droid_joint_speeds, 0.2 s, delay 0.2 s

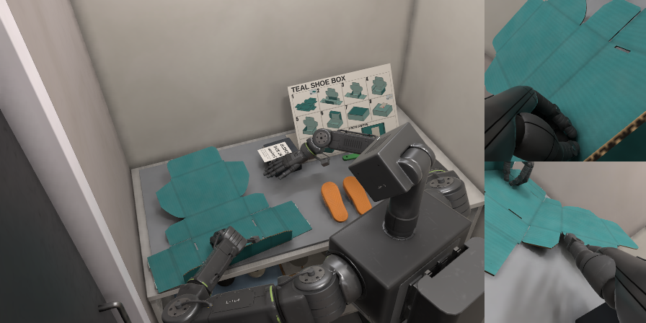R joints 62 39 -68 70 107 -48 -53, 619 -148 55, 10 21 -97, 42 87 23, 25, tips 50 86 62, 22 119 83, 4 127 89, -15 118 86, -34 101 74. L joints 63 58 -86 115 33 -55 62, 513 193 28, 6 -1 -100, -98 20 -6, 4, tips 12 -32 104, 17 -48 105, 3 -48 105, -10 -48 103, -23 -50 92. Torso joints 728. Base. Camera -301 579 1203, 64 -38 -67, -57 -81 -9

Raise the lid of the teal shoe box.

[0.01, -0.17, -0.12, -0.04, -0.21, 0.16, 0.26, 0.72, 0.000, 0.000, 0.000, -0.001, 0.011, -0.010, 0.000, 0.014, -0.014, 0.000, 0.000, 0.000, 0.000, 0.000, 0.000, -0.01, -0.01, 0.00, -0.03, 0.00, 0.01, 0.00, 0.87, 0.000, 0.000, 0.000, 0.000, 0.000, 0.000, 0.000, 0.000, 0.000, 0.000, 0.000, 0.000, 0.000, 0.000, 0.000, 0.000, 0.000, 0.000, 0.00]
